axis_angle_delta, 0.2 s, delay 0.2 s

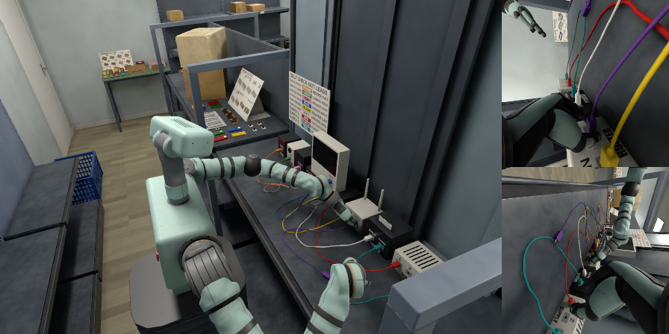R 457 -332 120, 68 -14 -72, 21 98 0, 14, tips 12 20 105, 13 58 105, 5 36 62. L 627 -69 45, 67 -5 -74, 5 100 -2, 9, tips 16 -25 104, 15 -55 105, 6 -38 53. Base. Camera -13 -774 882, 27 80 -53, 93 -36 -7

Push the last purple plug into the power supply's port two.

right position: 0.0 0.0 0.0; gripper: 1.5; thumb: 0.0 0.0 0.0; index: 0.0 0.0 0.0; middle: 0.0 0.0 0.0
left position: -1.0 0.1 0.7; gripper: 1.4; thumb: -0.3 0.4 0.0; index: -0.2 -0.3 0.0; middle: 0.0 0.1 0.9
base: 0.0 0.0 0.0
